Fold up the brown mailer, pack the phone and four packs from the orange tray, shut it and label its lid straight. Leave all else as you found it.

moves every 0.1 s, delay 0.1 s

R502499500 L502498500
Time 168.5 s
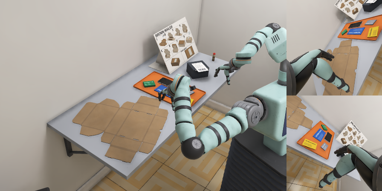C536 R609728593500600500444500583081t513490603i518589604m503589605e676668623 L527724531500600500556500417081t513510603i518411604m503411605e546712445

R502499499
R502500497498500500500
R504502495495500499500 L501498499
R506505492491500498500e503505503
R508507488488501497500e504505504
R509507484484501497500e506507505
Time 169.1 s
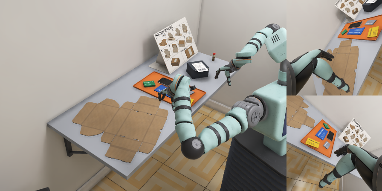C536 R610729591502600492444507583081t513490603i518589604m503589605e677670624 L527724531500600500556500417081t513510603i518411604m503411605e546712445

R511507480480502497500e508511507
R512506476476503496500e508514508
R512503472473504495500e509513508
R513498468469505496500e512514508
R512492466465507496500e515518510
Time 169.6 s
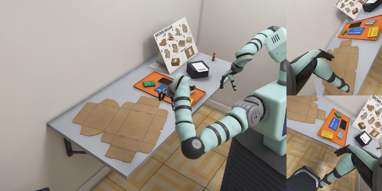C536 R615733577507588454450543575081t513490603i518589604m503590605e681675628 L527724531500600500556500417081t513510603i518411604m503411605e546712445

R510484465462510496500e515520509
R508476466459512495500e517520509
R504466470456515494500e520520509
R499458477454518493500e520522508
R494451487453521493500e522523507
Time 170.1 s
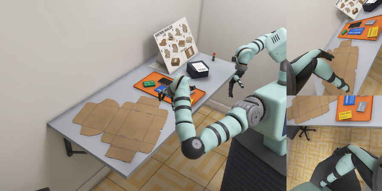C536 R619721557497535406467588534081t513490603i518589604m503590605e690684632 L527724531500600500556500417081t513510603i518411604m503411605e546712445

R490448500452524491500e524524506
R486447515450526489500e526524505
R482450530449528487500e525523503
R480458545450530484500e527523502
R480470557450531481500e526522500
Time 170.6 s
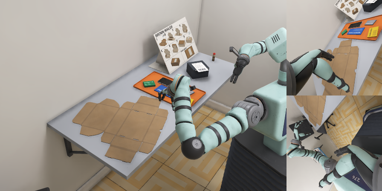C536 R610692561452456425483589458081t513490603i518589604m503590605e703695635 L527724531500600500556500417081t513510603i518411604m503411605e546712445

R484484566451531479500e526521498
R489500571452530477500e527520497
R495515571453529475500
R503530568454528473500
R511541560456526472500e525515494
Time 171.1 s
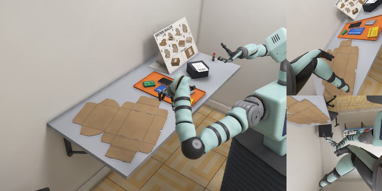C536 R601687600411457514470534411081t513490603i518589604m503590605e717703634 L527724531500600500556500417081t513510603i518411604m503411605e546712445

R518549549458523471500e523514493
R526554536461520471500e522510492
R532554523463518471500e522506492
R536552512465515471500e519504492
R538546502467512472500e518503492
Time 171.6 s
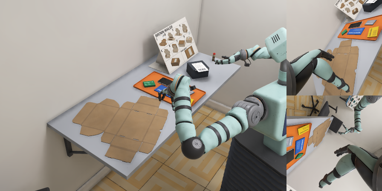C536 R612717625424535555439491422081t513490603i518589604m503590605e731709630 L527724531500600500556500417081t513510603i518411604m503411605e546712445

R539540494469509474500e516502493
R539534488472507476500e514500493
R537527484474506478500e511500494
R534519482477504480500e511500494
R531514481480502482500e509501495
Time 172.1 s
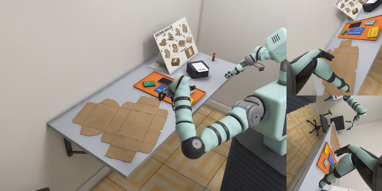C536 R636741619465590525420485442081t513490603i518589604m503590605e741710624 L527724531500600500556500417081t513510603i518411604m503411605e546712445

R527509482483501485500e507498496
R523506484485500488500e506499497
R519503487488500490500e503500498
R514501491491500492500e502500499
R510500494494500495500e501500499
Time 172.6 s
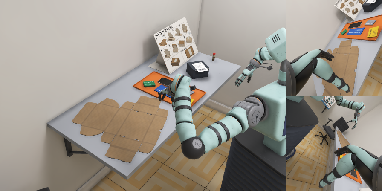C536 R648746610486599500416489447081t513490603i518589604m503590605e745709622 L527724531500600500556500417081t513510603i518411604m503411605e546712445

R505500496
R502499498499500499500
hold
hold
hold
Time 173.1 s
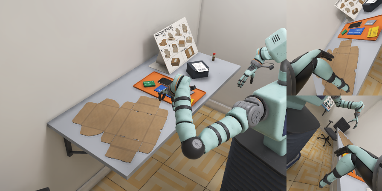C536 R651746609491599494415490448081t513490603i518589604m503590605e745709622 L527724531500600500556500417081t513510603i518411604m503411605e546712445

hold
R502499499
R502498499
hold
R501498499
hold
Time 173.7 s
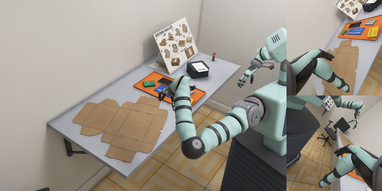C536 R651746608491599494415490448081t513490603i518589604m503590605e745709622 L527724531500600500556500417081t513510603i518411604m503411605e546712445

hold
L502499500
L504501503500503500500
L510506509499510499500
L518511516498517498500e493504511
L525515522498523497500e490507516
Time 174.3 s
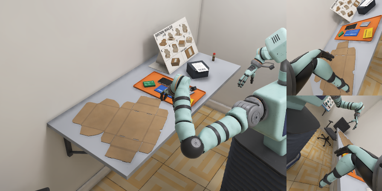C536 R651746608491599494415490448081t513490603i518589604m503590605e746709622 L530726534501600498547498412081t513510603i518411604m503411605e545712446

L533518527499529497500e489507519
L539519530500535497500e487507524
L545518529502538497500e487505527
L548518527503539497500e487504528
L548516524505539497500e488501529
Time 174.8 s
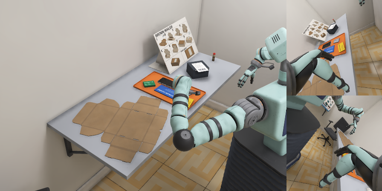C536 R651746608491599494415490448081t513490603i518589604m503590605e745709622 L551737550503600495487496401081t513510603i518411604m503410605e539714458

L546513520506537497500e489499529
L543511516507534497500e490497527
L538509512507529497500e492494524
L531507507506524498500e494494520
L524505504505519499500e495494516
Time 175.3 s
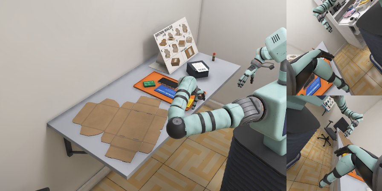C536 R651746609491599494415490448081t513490603i518589604m503590605e746708622 L573745559506600502431506428081t513510603i518411604m503410605e533712473

L517504502504513499500e497495512
L510502501503507499500e499498508
L504499500501503499500e499500503
Le499500501
hold
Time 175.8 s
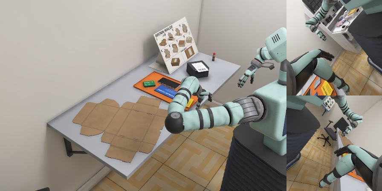C536 R651746608491599494415490448081t513490603i518589604m503590605e746708622 L580746560508600506419510442081t513510603i518411604m503410605e531709478

L501499499
hold
B503502505
B510507516
B518512528
B525517540
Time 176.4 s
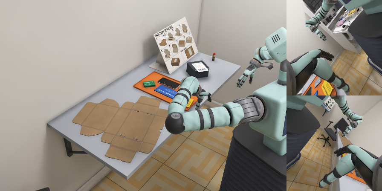C536 R648746609491599494417489446081t513490603i518589604m503590605e741709624 L578746559508600506421510440081t513510603i518411604m503410605e530709476

B531523551
B537527560
B541530567
L500498498501500500500 B543532572
B544534574
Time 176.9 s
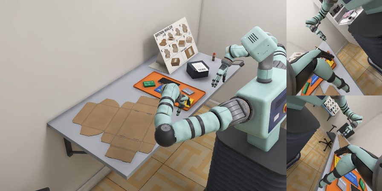C536 R605746610493599492429489430081t513490603i518589604m503590605e694709644 L547747547507600507435510425081t513510603i518411604m503410605e518709456

B545534574
B543532571
B540530566
B536527560
B531522551
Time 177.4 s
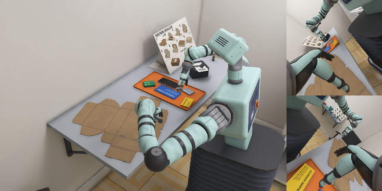C536 R551746597495599491451490413081t513490603i518589604m503590605e628708654 L512747521505599510458511410081t513510603i518411604m503410605e510709425

B525517540
L503498501 B517512527
B509506514
hold
hold
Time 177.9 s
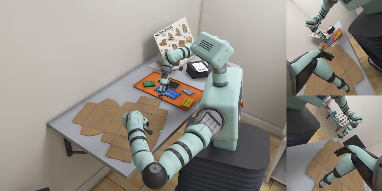C536 R526746585497599490463490408081t513490603i518589604m503590605e596708653 L498747504503599510470511405081t513510603i518411604m503410605e509709410

hold
hold
hold
hold
hold
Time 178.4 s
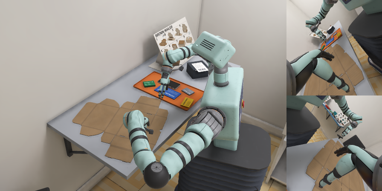C536 R527746586496599490463490408081t513490603i518589604m503590605e595709653 L498746505503599510470510405081t513510603i518411604m503410605e509709410

hold
hold
Li499500500m500506500
Li498500500m500528495
Li496500500m501547477
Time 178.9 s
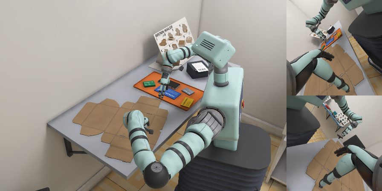C536 R527746586496599490463490408081t513490603i518589604m503590605e595708653 L498746505503599510470510405081t513510603i518411604m503412605e509709410

Li496500500m502542464
Lm503523467
hold
hold
Lm500500495
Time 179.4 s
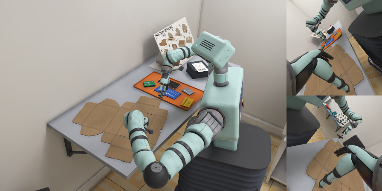C536 R527746586496599490463490408081t513490603i518589604m503590605e595708653 L498746505503599510470511405061t513511603i513412604m505463567e509709410

hold
Ri499500500m500494500
Ri498500500m500472495
Ri496500500m501453477
Ri496500500m502458464
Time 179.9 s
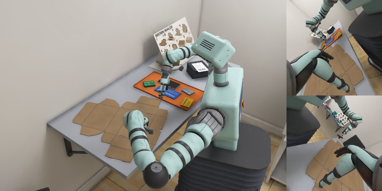C536 R527746586496599490463490408081t513490603i517589604m503579605e595708653 L498746505503599510470511405060t513511603i513412604m505463562e509709410

Rm503477467
hold
hold
Rm500500495
R501500500t500502501i500497501 L501500500t500498501i500503501
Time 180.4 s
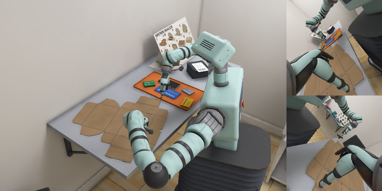C536 R527746586496599490463490408060t513489603i513588604m505537566e595708653 L498746505503599510470511405060t513511603i513412604m505463562e509709410

R501509499t500508501i500492499m500500498 L502509499t500492501i500508499
R501519498t500510498i500488493 L502519498t500490498i500512493
R501529498t500512494i500488489 L502529498t500488494i500512489
R500536498500499501500t500508494i500491488 L503536499t500492494i500509488
R500538498i500497494 L503537500i500503494
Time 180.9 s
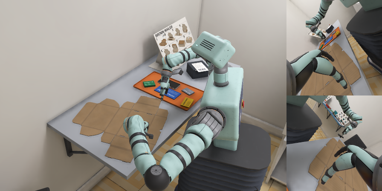C536 R527754585496599490463489408043t512500602i513573599m505537563e595714652 L499755505503599510470511405043t512500602i513427599m505463562e510714410

R501534497t497497492i500498497 L503534501t497503492i500502497
R501526498 L502526501
R501518498t499499489i500499499 L502517500t499501489i500501499
R501508499t499502493 L501508500t499498493
R501502500t500504495 Lt500496495
